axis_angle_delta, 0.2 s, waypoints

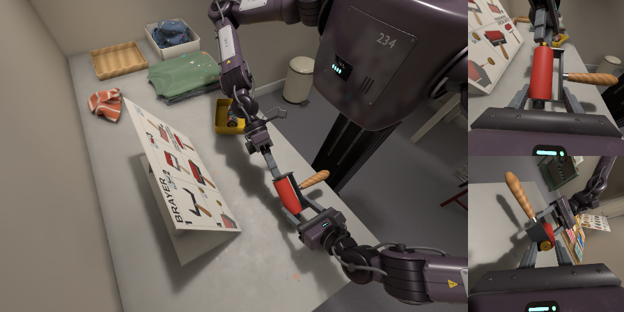R 334 36 135, 1 87 -50, 39 46 80, 35. L 320 132 81, 0 -91 -42, -100 0 0, 65. Camera 604 258 669, -30 -50 -81, -87 49 1

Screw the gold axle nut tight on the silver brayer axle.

right position: 0.0 -1.1 0.6
left position: 0.0 0.0 0.1; rotation: -0.97 0.24 -0.06 0.3; gripper: 2.5
